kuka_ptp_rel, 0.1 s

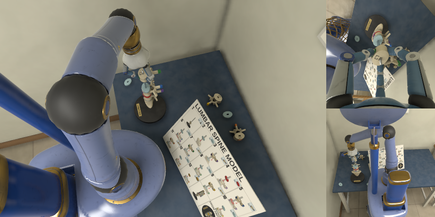R joints -19 6 51 115 -13 60 76, 231 330 313, 11 -1 -99, 99 -2 11, 38, tips 0 -25 145, 24 13 146, -24 13 146. Torso joints 512. Base. Camera 208 -142 1001, 8 41 -91, 97 -25 -3

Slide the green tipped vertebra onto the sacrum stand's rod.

PTP_REL {A1 -2.16, A2 0.05, A3 0.14, A4 2.00, A5 -4.66, A6 -1.68, A7 5.44}
GRIP(22.5)
SET_middle({middle_x -1.2, middle_y 0.6, middle_z 0.4})
